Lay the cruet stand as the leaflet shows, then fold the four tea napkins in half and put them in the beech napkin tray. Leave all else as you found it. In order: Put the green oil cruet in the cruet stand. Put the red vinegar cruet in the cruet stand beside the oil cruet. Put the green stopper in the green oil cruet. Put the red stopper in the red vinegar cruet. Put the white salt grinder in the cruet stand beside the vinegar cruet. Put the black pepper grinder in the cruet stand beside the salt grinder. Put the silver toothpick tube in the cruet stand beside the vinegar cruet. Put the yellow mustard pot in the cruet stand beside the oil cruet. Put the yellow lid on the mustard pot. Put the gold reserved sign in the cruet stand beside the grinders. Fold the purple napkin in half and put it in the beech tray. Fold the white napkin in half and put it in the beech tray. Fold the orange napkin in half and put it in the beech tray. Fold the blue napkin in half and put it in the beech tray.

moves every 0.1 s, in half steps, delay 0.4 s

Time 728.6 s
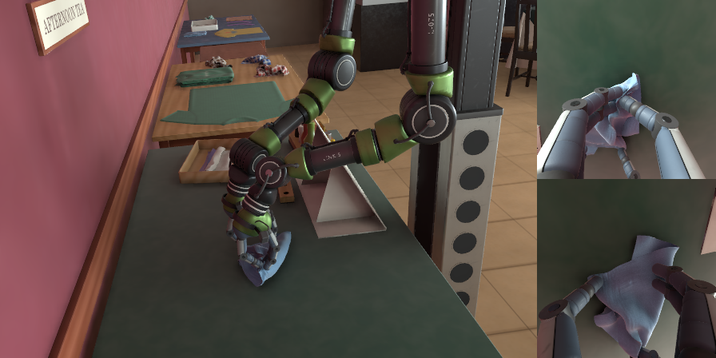C525 R480677540530595502595470509068t500458646i512543647m488543647e539580590 L482671501507600500405507471000t500499643i512486646m488482645e575583494

R468504503 L489500503
R467504505501500504500t500491500 L491498503
R469504506501500504500t500491500 L491498503
R474504505501500504500t500490500 L493498504
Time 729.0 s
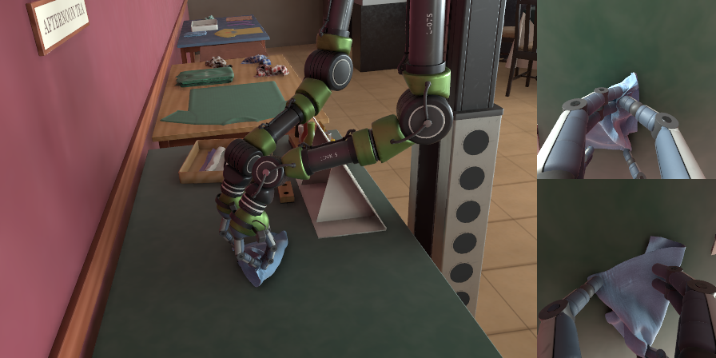C525 R474677540527596502596473509068t500457646i512543647m488543647e536579589 L481671501507600500405507471000t500499643i512486646m488482645e573583494

R480504503 L493500504
R487502502
hold
hold
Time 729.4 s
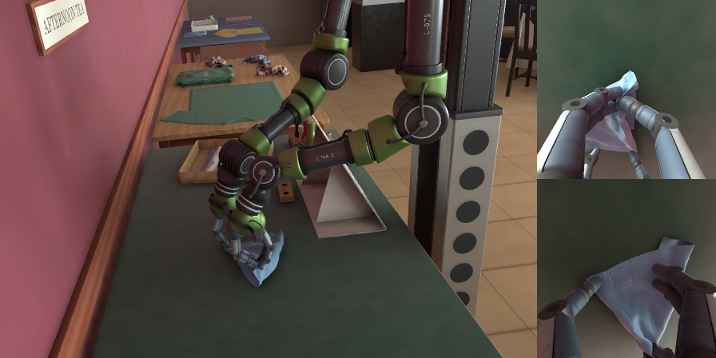C525 R470677540525597502596475509069t500457646i512543647m488543647e534579587 L479671502507600500405507471000t500499643i512486646m488482645e571583494

hold
Rt500495500
Rt500495500
Rt500496499 L500498500
